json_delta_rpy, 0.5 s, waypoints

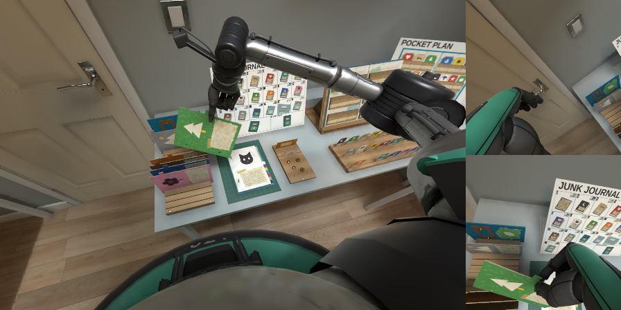R 457 -52 233, -22 38 -90, 85 -38 -37, 0, tips 15 41 124, 17 52 126, 6 45 62, -10 43 56, -22 42 51. L 407 274 507, 0 0 -100, -100 0 0, 96, tips 15 12 123, 21 -106 124, 4 -106 125, -13 -107 122, -28 -104 102. Base. Head -14 54. Camera 83 -18 576, 54 -14 -83, -25 -97 1

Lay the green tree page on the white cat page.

{"right": {"position": {"x": -11.3, "y": -63.7, "z": -23.9}, "rotation": {"roll": 9.1, "pitch": 13.7, "yaw": -12.8}, "thumb": {"thumb_x": 1.0, "thumb_y": 8.3, "thumb_z": -2.7}, "index": {"index_x": 1.0, "index_y": -8.8, "index_z": -3.2}, "middle": {"middle_x": 0.0, "middle_y": 0.0, "middle_z": -0.1}, "ring": {"ring_x": -0.1, "ring_y": 0.5, "ring_z": -0.2}, "little": {"little_x": 0.7, "little_y": -0.7, "little_z": 0.6}}, "left": {"position": {"x": -0.1, "y": 0.1, "z": -0.1}, "rotation": {"roll": 0.1, "pitch": 0.0, "yaw": 0.0}}, "base": {"forward": -0.1, "left": -0.1, "turn_left": 0.0}}
